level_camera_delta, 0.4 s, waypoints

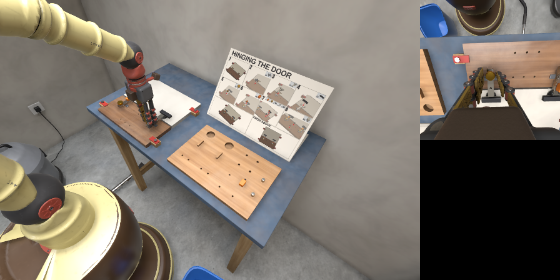R -244 599 626, 1 100 0, -78 1 62, 34. Base. Camera 642, 2 76 65, 100 -2 0

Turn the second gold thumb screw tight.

R500501500500501500466 B500500500
